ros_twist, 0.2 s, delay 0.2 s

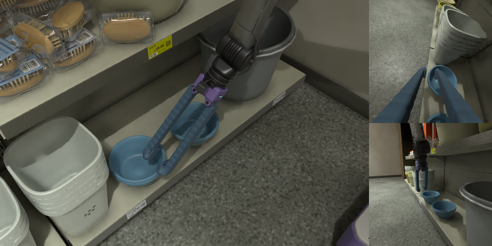R 798 416 303, 16 58 -80, 98 1 20, 40. Camera 273 780 1200, 49 -44 -75, -68 -74 -1

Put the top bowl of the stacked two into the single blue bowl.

twist: {linear: {x: -0.002, y: 0.004, z: -0.002}, angular: {x: -0.04, y: -0.03, z: 0.03}}
gripper: {position: 0.040}
